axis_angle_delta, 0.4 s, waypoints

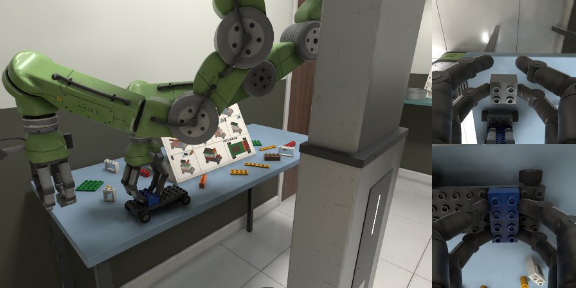R 305 258 55, -1 0 -100, 1 100 0, 26, tips 18 -20 146, 18 21 146, -18 21 146, -18 -20 146. L 310 470 120, 0 0 -100, 100 -1 0, 22, tips 18 19 146, 18 -19 146, -18 -21 147, -18 20 147. Base. Camera -306 587 413, 69 -66 -31, -69 -72 0

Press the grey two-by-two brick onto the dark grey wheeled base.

right position: -0.2 -0.3 -1.2; rotation: -0.89 0.45 -0.09 0.3; gripper: 1.1; thumb: 0.0 1.7 -0.6; index: 0.0 -2.5 -1.0; middle: 0.0 -2.5 -1.0; ring: 0.0 2.6 -1.1
left position: 0.0 0.0 0.0; gripper: 2.3; thumb: 0.0 0.0 0.0; index: 0.0 0.0 0.0; middle: 0.0 3.6 -1.9; ring: 0.0 -3.6 -1.9
base: 0.0 0.0 0.0
